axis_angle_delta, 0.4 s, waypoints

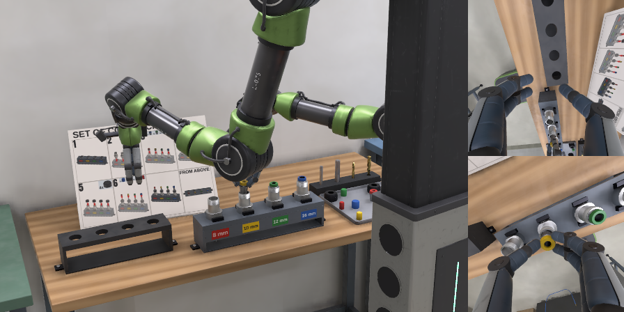R 498 80 991, 1 0 -100, -46 -89 0, 16, tips 0 -16 145, 12 17 146, -12 17 147. L 559 368 1057, -1 0 -100, 92 -39 0, 41, tips 0 29 145, 12 -28 147, -12 -29 147. Base. Camera -957 954 1690, 81 -47 -35, -51 -86 -3

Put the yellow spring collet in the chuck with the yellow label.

right position: 0.0 0.0 -1.2; rotation: -0.90 0.39 -0.20 0.4; gripper: 0.1; thumb: 0.0 0.5 -0.2; index: 0.0 -0.5 -0.2; middle: 0.0 -0.5 -0.2
left position: 0.0 -0.1 0.0; gripper: 4.1; thumb: 0.0 0.0 0.0; index: 0.0 0.0 0.0; middle: 0.0 -0.1 0.0
base: 0.0 0.0 0.0
